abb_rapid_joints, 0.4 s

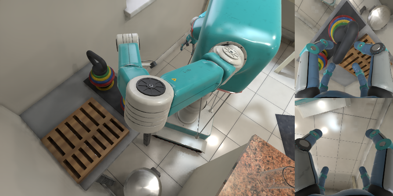R joints -15 53 -42 119 25 -70 106, 152 -333 667, 0 0 -100, 53 -85 0, 109, tips 0 -61 123, 61 0 123, 0 62 124, -61 0 123. L joints 104 83 -105 132 -81 69 -139, 340 300 1021, 0 0 -100, -92 39 0, 58, tips 0 36 123, 36 0 123, 0 -36 123, -35 0 123. Torso joints 486. Base. Camera 147 685 1670, 14 -45 -88, -94 -33 2
T_ROB_R: MoveAbsJ [-15.3,52.8,-42.3,119.3,24.8,-69.7,105.7], vmax, fine, tool0;
T_ROB_R: g_MoveTo 109.3;
T_ROB_R: Set_thumb [0.0,-61.1,123.3];
T_ROB_R: Set_index [61.2,0.0,123.3];
T_ROB_R: Set_middle [0.0,61.6,123.6];
T_ROB_R: Set_ring [-61.3,0.0,123.2];
T_ROB_L: MoveAbsJ [104.2,83.1,-105.4,132.0,-80.5,68.8,-139.1], vmax, fine, tool0;
T_ROB_L: g_MoveTo 58.2;
T_ROB_L: Set_thumb [0.0,35.8,123.0];
T_ROB_L: Set_index [36.0,0.0,123.4];
T_ROB_L: Set_middle [0.0,-35.8,123.2];
T_ROB_L: Set_ring [-35.5,0.0,123.2];
Set_torso [486.4];
Set_base [0.0,0.0,0.0];

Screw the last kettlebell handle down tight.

T_ROB_R: MoveAbsJ [-15.3,52.7,-42.4,119.0,24.8,-69.6,105.6], vmax, fine, tool0;
T_ROB_R: g_MoveTo 109.1;
T_ROB_R: Set_thumb [0.0,-61.0,123.4];
T_ROB_R: Set_index [61.0,0.0,123.3];
T_ROB_R: Set_middle [0.0,61.4,123.6];
T_ROB_R: Set_ring [-61.5,0.0,122.8];
T_ROB_L: MoveAbsJ [106.5,82.8,-108.4,132.0,-80.6,67.3,-90.5], vmax, fine, tool0;
T_ROB_L: g_MoveTo 58.0;
T_ROB_L: Set_thumb [0.0,35.8,122.9];
T_ROB_L: Set_index [35.9,0.0,123.5];
T_ROB_L: Set_middle [0.0,-36.6,122.8];
T_ROB_L: Set_ring [-35.3,0.0,122.8];
Set_torso [487.5];
